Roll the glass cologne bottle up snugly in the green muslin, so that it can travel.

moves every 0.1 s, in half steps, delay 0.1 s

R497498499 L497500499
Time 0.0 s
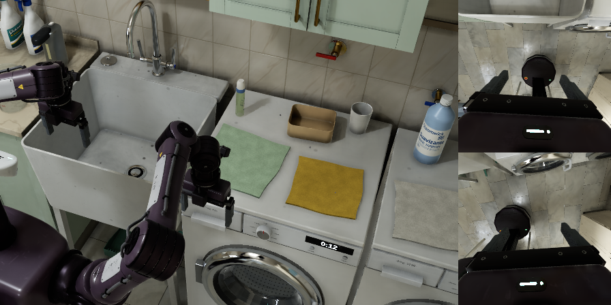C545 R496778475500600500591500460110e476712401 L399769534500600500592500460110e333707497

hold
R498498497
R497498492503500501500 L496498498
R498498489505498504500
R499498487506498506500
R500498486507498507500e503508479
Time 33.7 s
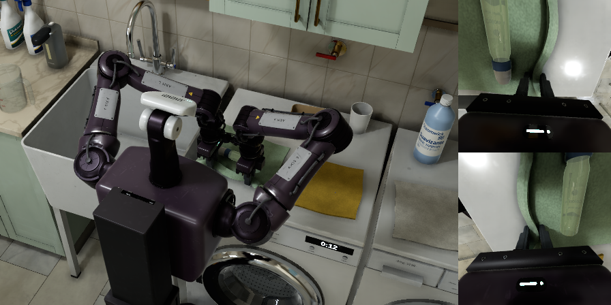C545 R528840562502600505545494589014e572737511 L497840579502600506455506411018e426744580

R498506497500500500493 L496504498500500500491
R498506497500500500494 L496504498498500501494
R499506498498500501495 L497504499498500501494
hold
hold
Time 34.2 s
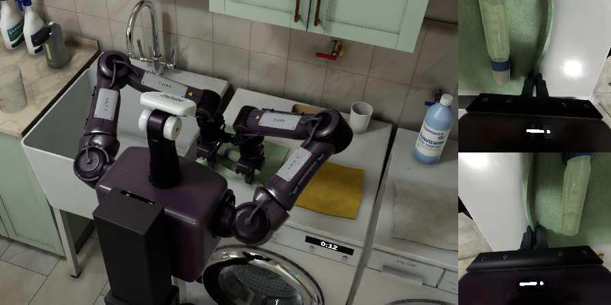C545 R528840562502600505545494589008e572737511 L497840578502600505455506411006e426744580

R500500500497500499500 L498498501
R501492502496500500500 L498492501496500500500
R500486504495500503500 L499484503494500502490
R500482504494500506500 L498478504493500500500
R500476504494500506500 L499476506493500500500
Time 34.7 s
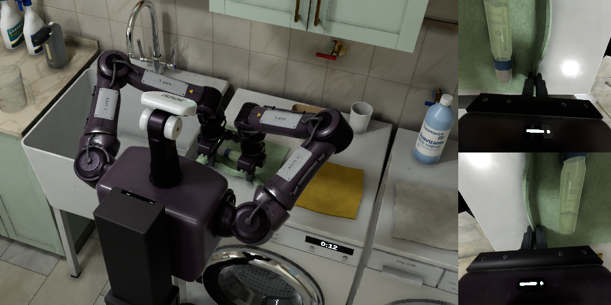C545 R528838562500600502545498589006e572736510 L497838579502600502455502411005e426744580

R503474508494500506500 L501476509491500501500
R504474510493500507500 L502476511489500502500
R506476513491500508500 L502478511488500503500e515488493
R508478516491500508500 L505480511488500503500e519486493
R506480517491502508500 L507482515488500503500e522486491
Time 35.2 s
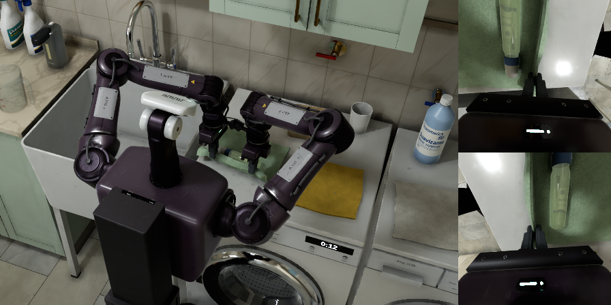C545 R530831565493600495545507589005e572735509 L498831582500600492455493411005e426742579

R505484518491502508500 L506484517487498501500e526484488
R506486520489500509500 L507488519487498501500
R508490521489500509500 L508490521487500501500
R510496520489500509500 L510496520485500502500
R509500518489502509500 L508500516486500504500
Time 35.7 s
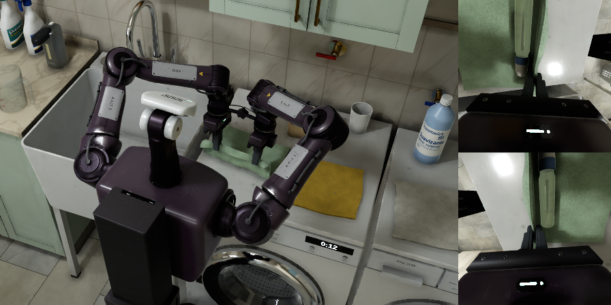C545 R533827572483597485544521587005e569736513 L502828588498598478456479412005e434740577

R508502516491502508500 L504502514488500503500
R505502511493500507500 L502502511491498501500
R500502507494500506500 L502502506493498500500
L498500501496500500500
hold
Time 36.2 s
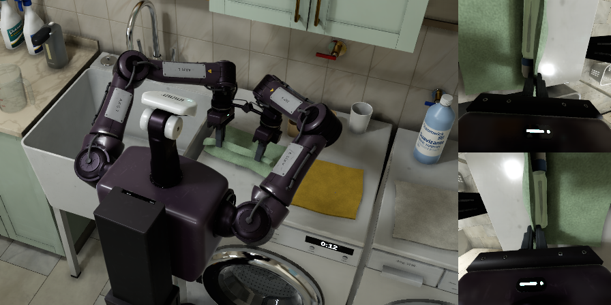C545 R534828575477595479543529585005e566738517 L503828591497595470457472414005e439741577

hold
hold
hold
R500502504498500501500 L499502506497500499500
R504506510497500502500 L502504511496500500500
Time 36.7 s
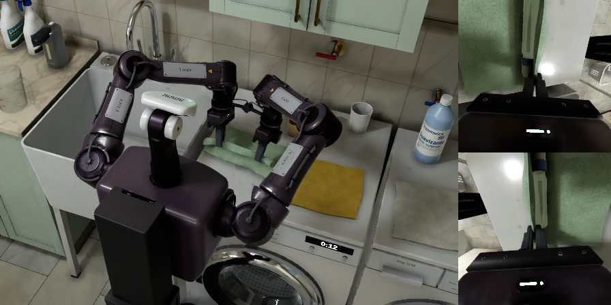C545 R535828575477595479543530585005e566738518 L503828591497595470457471414005e440741576

R506506513495500503500 L504504514494498502500
R506502513496502505500 L504504514494498502500
R505500516498502504500 L505502516494500499500
R506500517498500504500 L506500517496500500500e535504488
R506500517 L506498517497498499500e534500486
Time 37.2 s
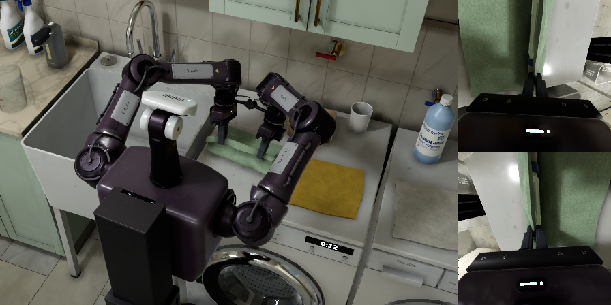C545 R537829580473593476542534584005e561740522 L505829596496593464458466416005e448743575

R508500516 L506498517e526502488
R507500515500502500500 L503500517
R507498515 L502500515
R505500511 L502500511
R503500508 L503500508
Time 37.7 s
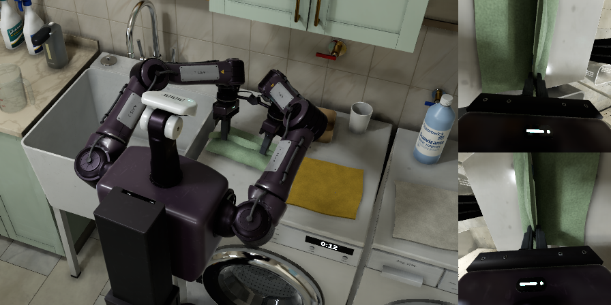C545 R539829584472593476543535583005e558742525 L508829600497593464458466416005e452744573

R500500504 L502500506
R499500503
L497498499
hold
hold
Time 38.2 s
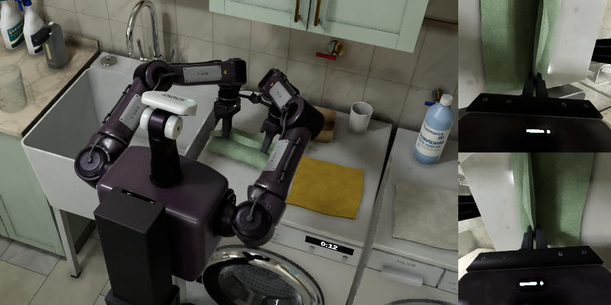C545 R540829586473593476543534584005e556742526 L508829601497593464458466416005e455744572

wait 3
L494500499
hold
hold
L495500496
hold
L496500498
R498498497500500500540 L496500498499500498540
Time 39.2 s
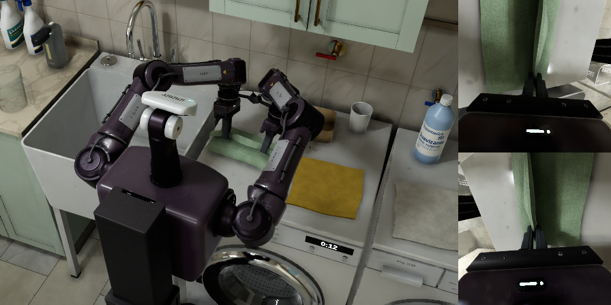C545 R539829585472593476543534584005e556742526 L508829601497593464458466416005e454744572

R498498497500500500540 L496500498499500498540
R499500498500500500540 L496500498500500500540
R499500498500500500540 L496500498500500500540
R498500497500500500540 L496500498500500500540
R496498498500500500540 L496500498500500500540
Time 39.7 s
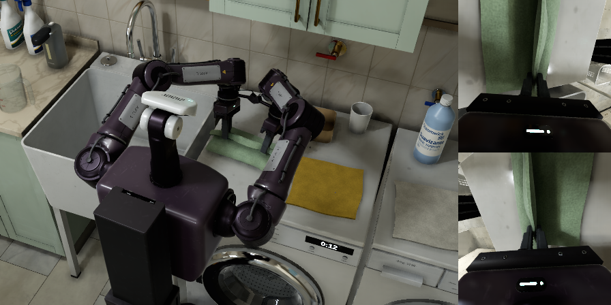C545 R540829585472593476543534584013e557742526 L508829601498593464458466416016e454744572

R496498498500500500540 L496500498500500500540
R497498499500500500530 L496498498500500500527
hold
hold
hold
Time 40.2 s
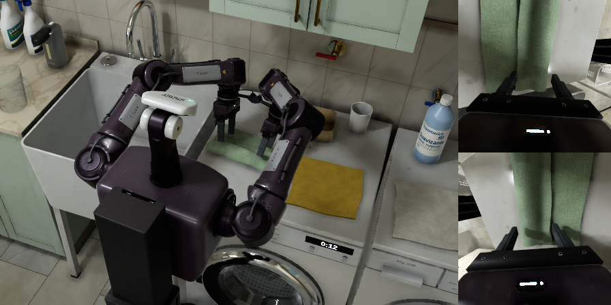C545 R540829585472593476543535583072e557742526 L508829601497593464458466416072e454744572

hold
R494500499508500495490 L502500496508500495490
R492498503518500491500 L508500495518500491500
R493494511523500488500e529486475 L513496501521500489500
R498496520525500487500 L520496509523500488500
R502502525525500487500 L520502513525500487500
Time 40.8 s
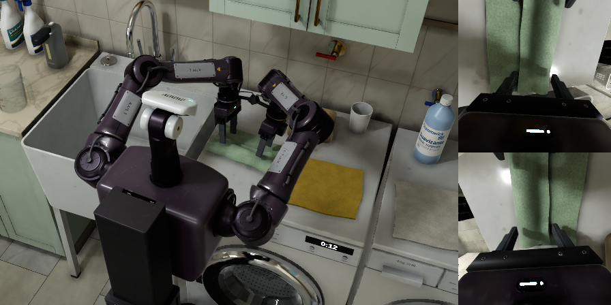C545 R539829587479597488545520587069e563740520 L511829602503597476457480412062e445743575

R502506525524500490500 L520506513525500487500
R499508517520500490500 L514506508520500490500
R495508508515500493500 L506508501515500493500
R496506500 L499508498
R495504496 L497506495
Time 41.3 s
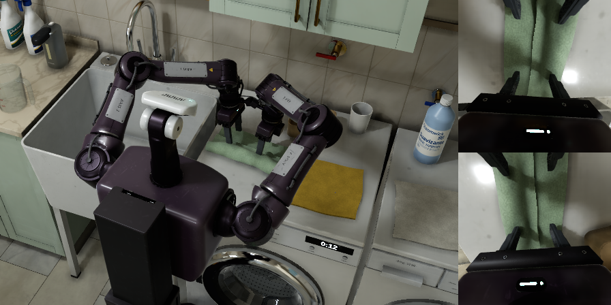C545 R539831592487599506546500589062e567740517 L515831604512599494456500410062e439743577

R494504490 L495502492
R490500485 L491498486
R490498480 L489498483
R490500480 L489498483
R489500483 L489498483
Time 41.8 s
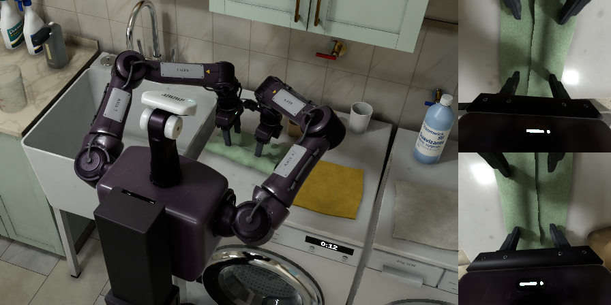C545 R538831589487599506546501589062e569739515 L514831601512599494456500410062e436742578

R489500483 L491498482
R488502481 L490500480
R488500481 L487500480
R488500481 L487498482
R488500484 L488498484
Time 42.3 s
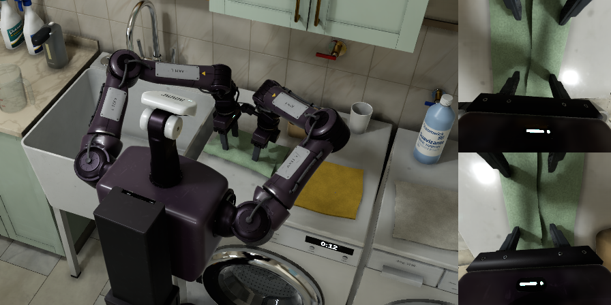C545 R536831585487599506545501589062e571739513 L512831597512599494456500410062e433742578

R491498489
hold
L497500499
hold
hold
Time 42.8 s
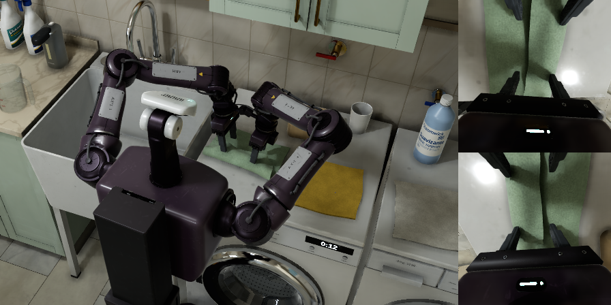C545 R534831582487599506545501589062e572739512 L511831595512599494456500410062e431742578

R495500492 L495500492e501496497
R490502485e503496493 L490502485e496496498
R491502482 L489502483e493498500
R491502482 L489504483
R489504483 L489504483
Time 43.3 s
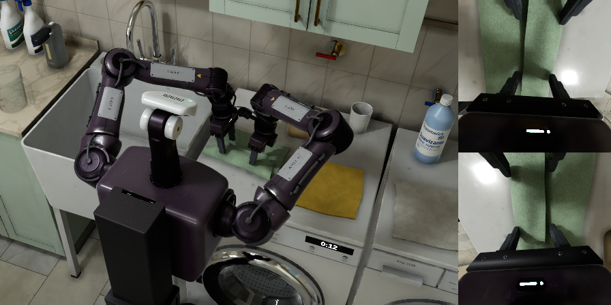C545 R533831580487599506546500589062e573738510 L509831592512599494456500410062e429741578

R490504485 L489504483
R494502490 L493502488
R495500496
L497500499
hold
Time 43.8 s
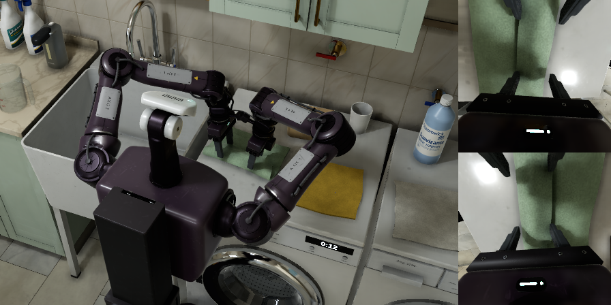C545 R532832577487599506546500589062e574738510 L508832589512599494456500410062e428741578

hold
hold
hold
L500500500
hold
hold
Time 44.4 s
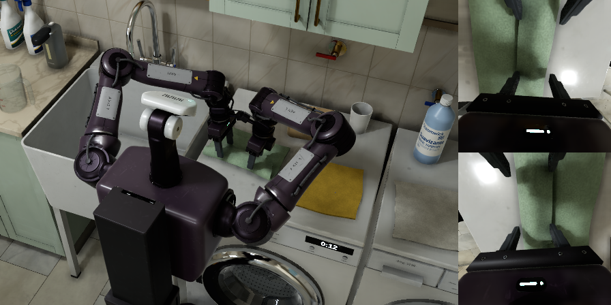C545 R532832577487599506546501589062e574738510 L508832590512599494456500410062e428741578

hold
R497502499 L496502498
R497508499 L496506498
R497512499 L497508499
R499512498 L498510501
R499510498 L497510499
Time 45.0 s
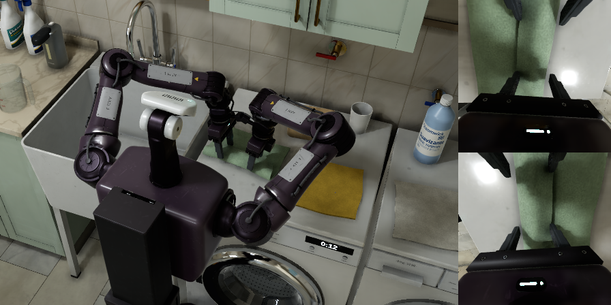C545 R532834577487599506545501589062e574740511 L508834590512599494456500410062e429742579

R497510499 L496510498
R496508498 L496508498
R495506496 L497506495
hold
hold
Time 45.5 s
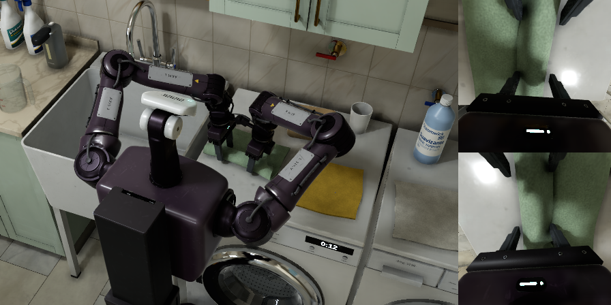C545 R531836577487599506545501589062e574741511 L508836589512599494456500410062e429743579

L497500499
hold
R499500498502500499494 L497500499502500499494
R497500495 L497500495
R493498493 L495502492
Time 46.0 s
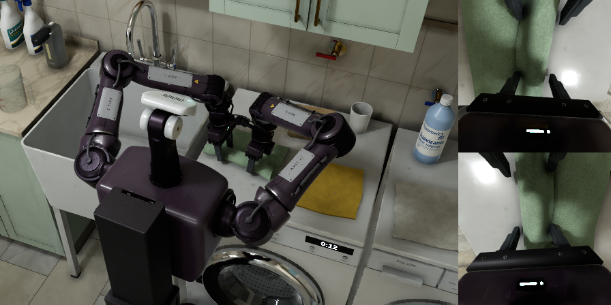C545 R531837576488599507545500589062e575741511 L508836589512599495456501410062e428743579

R494498494 L495502492
R495500496 L496500493
R496500498500500500494 L497500495500500500494
hold
R496498498500500500494 L497500499500500500494
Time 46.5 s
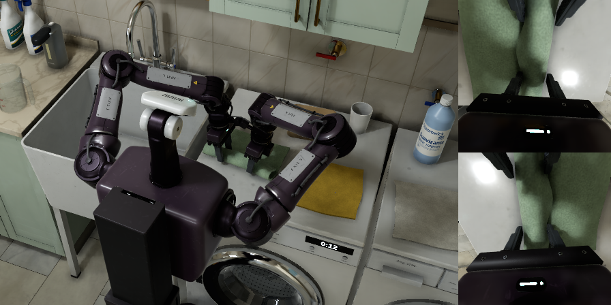C545 R531837576488599507546500589050e575741510 L507837588512599495456501410050e428743580

hold
R499500498500500500494 L497500499500500500494
hold
R497500499499500498494 L497500499500500500494
hold
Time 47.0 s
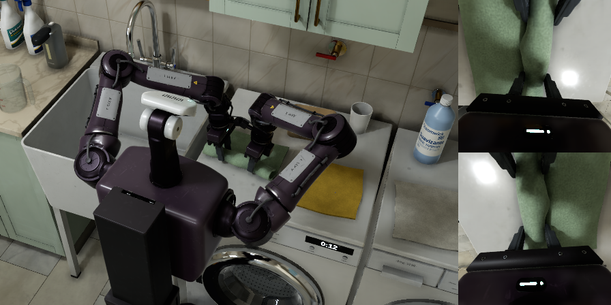C545 R531837576488599506546500589037e575741511 L507836588512599495456501410037e428743580

R497498499500500500500
hold
R499500498500500500494 L497498499500500500494
R499496498 L497494499
R499490498 L497490499
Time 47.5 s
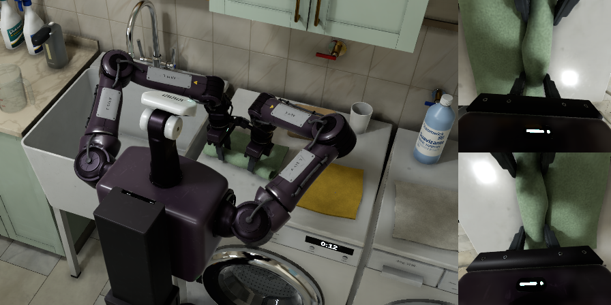C545 R531836576487599506546500589037e575741510 L507836588512599495456501410036e428743579

R499484498498500501500 L497486499498500501500
R498482501497500502500 L497482499496500500504
R499482503494500502500 L499482503494500502500
R500484504492500503500 L499484503493500504500
R501488502492500503500 L498488501492500505500
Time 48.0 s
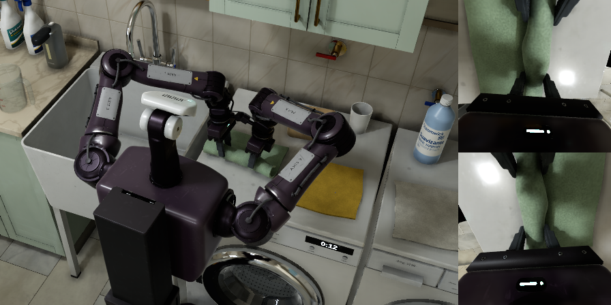C545 R531832576485599502546505589037e574739511 L508832588510599490456496410036e429742579

R500492500493500504500 L497490499492500503500
R498494501 L497494499
L497498499498500501500
hold
hold
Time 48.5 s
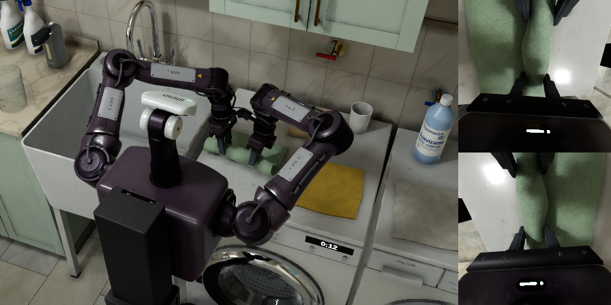C545 R531831576483599499545509589037e573739511 L508831588509599487456492411036e430742579

Le507494496
Le509486492
L496498498e511480488
R497500499498500501500 L496498498498502501500e513480487
R499500498490500504500 L496498498490502504500e523496495
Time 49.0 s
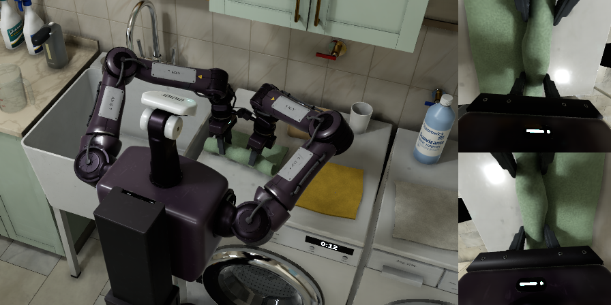C545 R531831576483599499545509589037e573739511 L508831588509599487456492411036e431739577

R499498498481500507500 L497498499480500510500
R500498500474500512500 L496498500475500513500
R499500498471500514500 L497500499472500513500
R498498497471500514500e455508540 L494500499471500514500
R498500497472500513500 L494500499472500515500
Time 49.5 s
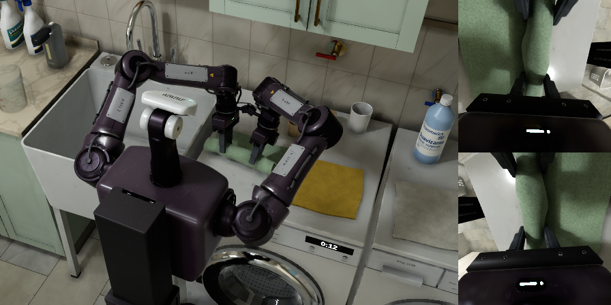C545 R531831576472593476542535584037e564741520 L508831588498593464458466416036e444741575

R498502497476500510500 L494502499477500512500
R498504497482500509500 L496504498482500509500
R496506498487500506500 L496506498487500506500
R496508498490500504500 L496508498492502505500
R496510498 L496510498
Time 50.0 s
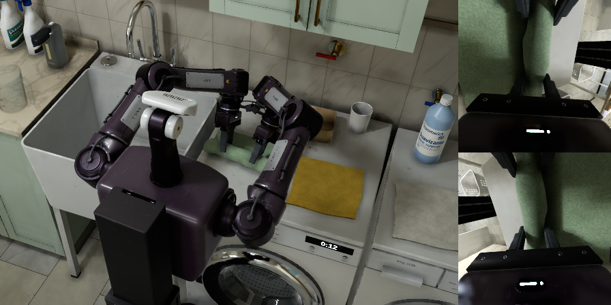C545 R531832576465585461539551577037e554744528 L508832589490586449462450423036e458745570

R499510498 L499510498498500501500
R499508498500500500500 L498510497
R497506499 L496508498
hold
hold
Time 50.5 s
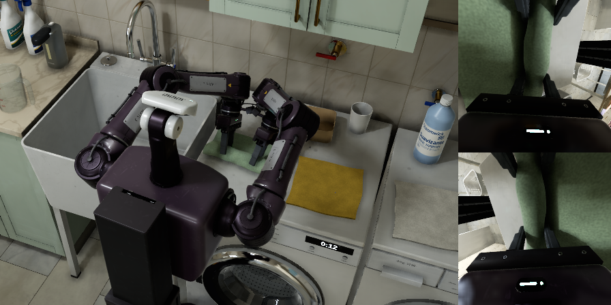C545 R531835576465585461539552576037e554746529 L508835589489585449462449423036e459747571

hold
hold
R497500499500500500515
R496500498500500500512
hold
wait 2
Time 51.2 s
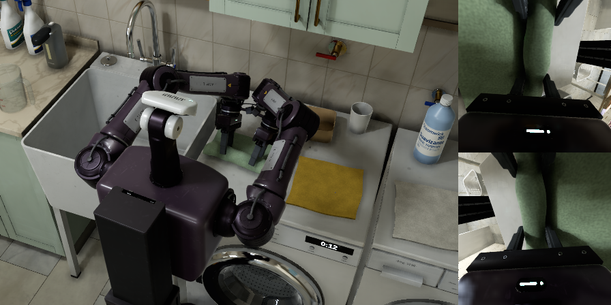C545 R531835576465585461539552576050e554746529 L508835589489585449462449423036e459747571

L496500498
hold
hold
hold
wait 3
R499500498507500496508
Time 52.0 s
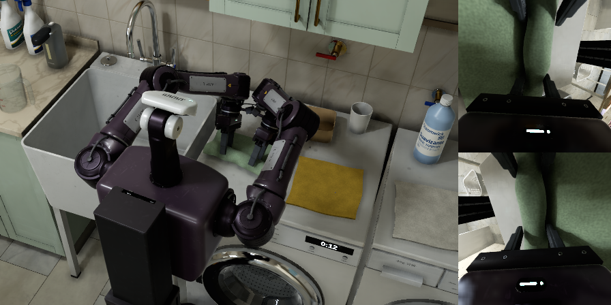C545 R531835576465585461539552576049e554746529 L508835589489585449462449423036e459747571

R499500498516500492500
R499500498525500487500
R499500498528500485500
R498498501531500485500
R498498501531500485500
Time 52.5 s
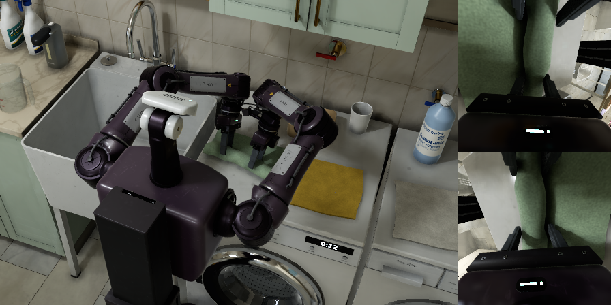C545 R532835577475595481543529585057e568744519 L508835588489585449462449423036e459747571

R498498501533500484500
R497500499531500485500
R497498499530500484500e520486468
R498498501530500484500
R498498501531500485500
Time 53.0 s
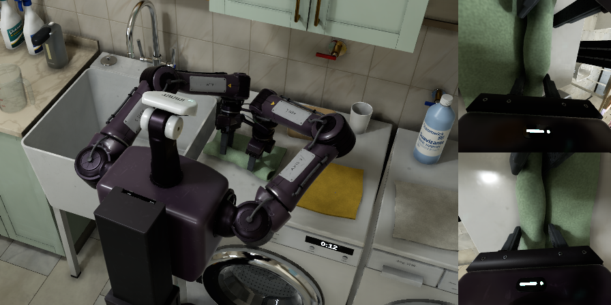C545 R532835577488599507545499589057e574741511 L508835588489585449462449423036e459747571

R498500501531500485500
R500500500532500483500
R500500500532500483500
R498500501531500485500
R498498501529500486500e500494493
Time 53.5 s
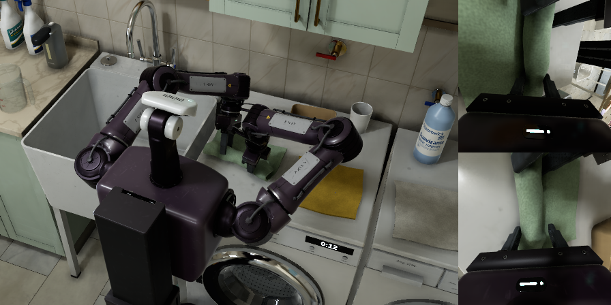C545 R532835577504592539542464583057e578739505 L508835589489585449462449423036e459747571

R500498500525500487500
R497498499520500490500
R497500499512500493500
hold
hold
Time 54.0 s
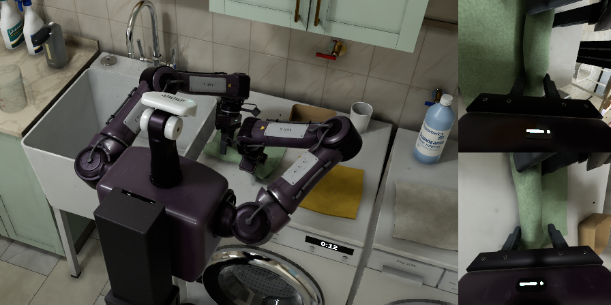C545 R532835578511585552539448576057e577738506 L508835589490585449462449423036e459747571

R497500499
R497500499500500500497
hold
R497502502
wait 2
R499500498500500500497
hold
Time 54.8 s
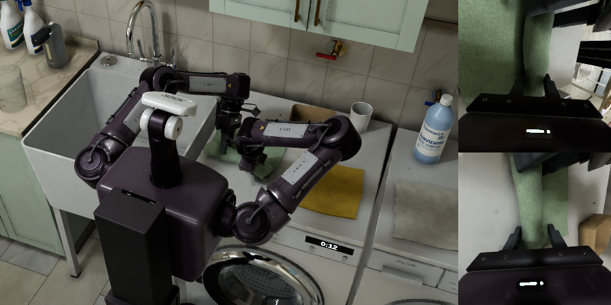C545 R532835578511585552539449576051e577739506 L508835589490585449462449423036e459747571

R497500499500500500497
hold
R498498501502500499497
hold
R497498499500500500497
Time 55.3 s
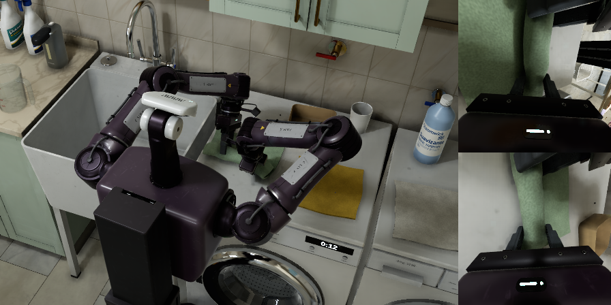C545 R532835578511585552539448576046e577739506 L508835589490585449462449423036e459747571

hold
R497498499500500500497
hold
R497498499498500501497
R497498499494500502500 L498496497
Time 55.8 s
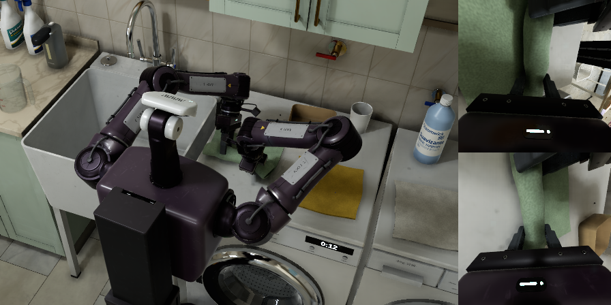C545 R532835578510585551539449577039e577739506 L508835589490585449462449423036e459747571

R498496501489500505497 L498494497
R497492499482500509500 L496492498
R496492498477500512500 L496492498
R496494498474500514500 L496492498
R498496497471500514500e495500508 L496492498
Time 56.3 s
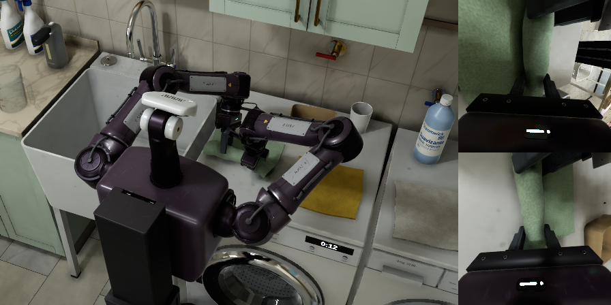C545 R532834578503593537542465584038e578739505 L508833588489585449462449423036e459746570

R498494497471500514500 L496492498
R496494498471500514500 L496494498
R496498498471500514500 L496496498
R499498498474500514500 L498496497
R498498497474500514500 L498496497
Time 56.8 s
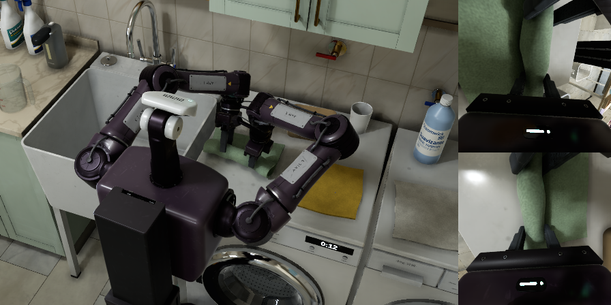C545 R531833577490599510545495589038e575740510 L508832589489585449462449423036e459745570

R498498497471500514500
R496498498471500514500
R494498499472500513497
R496500498472500513500
R496500498472500513500 L496498498
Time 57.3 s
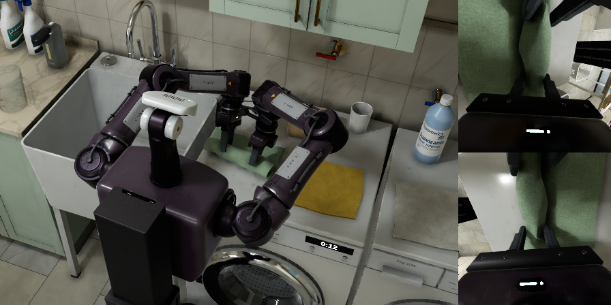C545 R531832577478597486544522587036e570742517 L508832588489585449462449423036e459745570

R498498497472500513500
R497500495477500512500
R496500498480500510497 L496500498
R496502498485500507500
R496500498490500504497 L497502499
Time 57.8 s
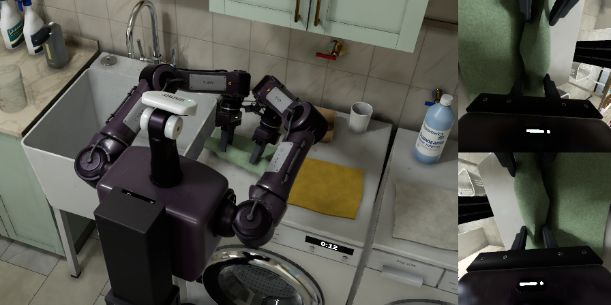C545 R531832576466587464540547579032e557745527 L508832588489585449462449423036e459745570

R498500497
R497500499498500501497
R496500498500500500500
R496500498500500500497 L496500498
hold
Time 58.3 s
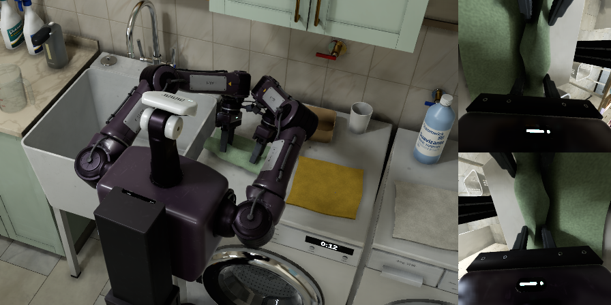C545 R531832577465585461539552576028e553746529 L508832589489585449462449423036e459746570

R496502498500500500497
R496502498500500500540
hold
hold
hold
hold
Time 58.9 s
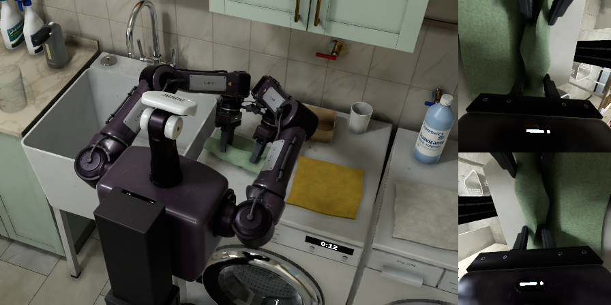C545 R531833577464585460539552576041e553746529 L508832588489585449462449423036e459746570

hold
hold
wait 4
L496502498
L498504497
L498506497
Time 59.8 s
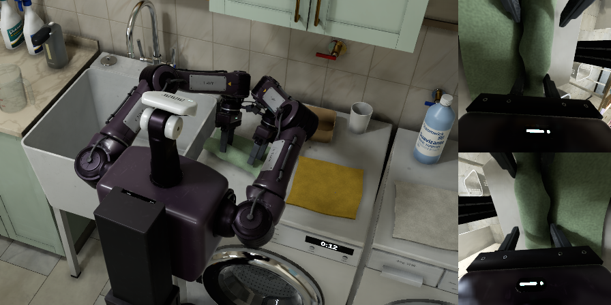C545 R531833577464585460539552576066e553746529 L508833588489585449462449423036e459746570

L496508498
L497508499
L497506499
L497504499
hold
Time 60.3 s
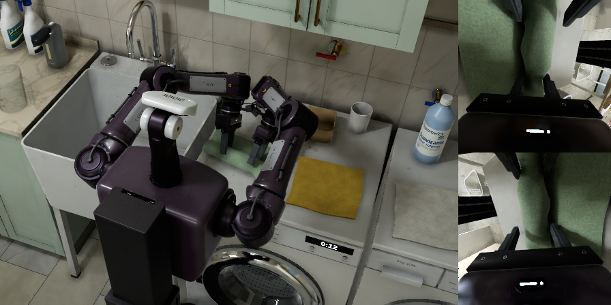C545 R531833577464585460539552576066e553746529 L508835588489585449462449423036e459747570

hold
L496500498
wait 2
R499500498502500499508
R500500496
R497500492505500497500
